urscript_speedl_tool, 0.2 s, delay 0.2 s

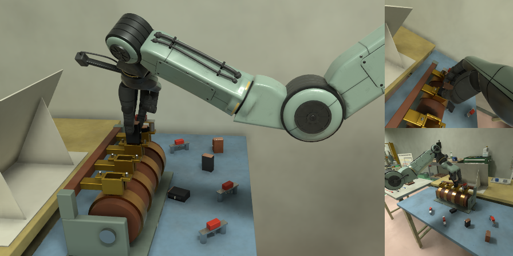R -147 310 774, -14 99 5, 15 -3 99, 15, tips 20 38 149, 31 72 150, 8 73 150, -14 52 67. Base. Camera 1332, 0 38 92, 100 1 0

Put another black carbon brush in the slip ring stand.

speedl(in_tool([-0.005, -0.005, 0.003, 0.07, 0.08, -0.08]), a=5)
rq_move(254)
set_thumb([0.000, 0.000, 0.000])
set_index([0.000, 0.000, 0.000])
set_middle([0.000, 0.000, 0.000])
set_ring([0.000, 0.000, 0.000])
set_base([0.000, 0.000, 0.00])
